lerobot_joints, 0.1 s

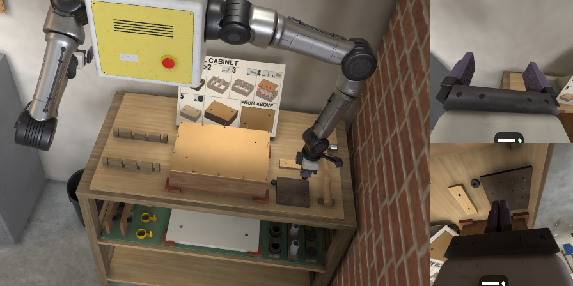R joints 19 80 -115 96 -20 -17 23, 22 -545 123, 0 0 -100, -100 0 0, 2. L joints -54 7 19 141 36 -12 158, 249 342 392, 97 5 -22, 3 -100 -8, 94. Torso joints 610. Base. Camera -1106 -267 1416, 69 4 -73, 11 -99 5
{"right_j1.pos": 18.9, "right_j2.pos": 80.2, "right_j3.pos": -114.8, "right_j4.pos": 96.2, "right_j5.pos": -19.9, "right_j6.pos": -16.6, "right_j7.pos": 23.2, "right_grip.pos": 2, "left_j1.pos": -53.9, "left_j2.pos": 6.8, "left_j3.pos": 18.6, "left_j4.pos": 140.6, "left_j5.pos": 36.0, "left_j6.pos": -12.0, "left_j7.pos": 157.7, "left_grip.pos": 100, "t1.pos": 609.7, "forward.pos": 0.0, "left.pos": 0.0, "turn_left.pos": 0.0}

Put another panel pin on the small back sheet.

{"right_j1.pos": 23.5, "right_j2.pos": 87.5, "right_j3.pos": -117.1, "right_j4.pos": 105.6, "right_j5.pos": -11.7, "right_j6.pos": -18.1, "right_j7.pos": 12.1, "right_grip.pos": 0, "left_j1.pos": -53.9, "left_j2.pos": 6.8, "left_j3.pos": 18.7, "left_j4.pos": 140.7, "left_j5.pos": 36.0, "left_j6.pos": -12.1, "left_j7.pos": 157.7, "left_grip.pos": 100, "t1.pos": 609.6, "forward.pos": 0.0, "left.pos": 0.1, "turn_left.pos": 0.0}
